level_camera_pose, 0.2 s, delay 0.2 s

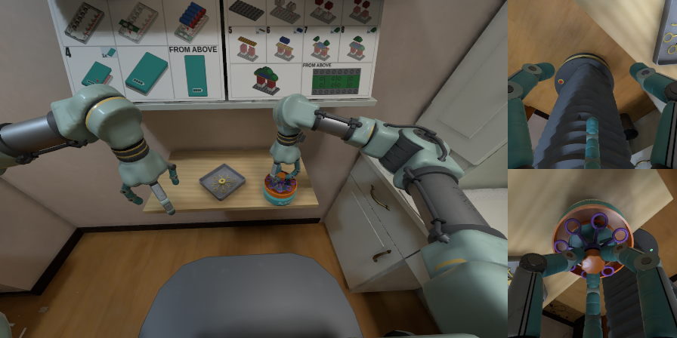R 98 434 413, 1 100 0, 27 0 -96, 22, tips 0 -19 144, 18 8 145, -16 11 145. L -249 373 277, 0 100 0, 31 0 95, 99, tips 0 58 147, 50 -29 147, -50 -29 147. Base. Head -3 44. Camera 534, 0 70 72, 100 0 0
R524609353501600500527500404022t500500500i500500500m500500500 L438593319500600500531500595099t500500500i500500500m500500500 B500500500 E500500

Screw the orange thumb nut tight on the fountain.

R525609353501600500525499403008t500521488i467487479m526480480 L438593319500600500531500595100
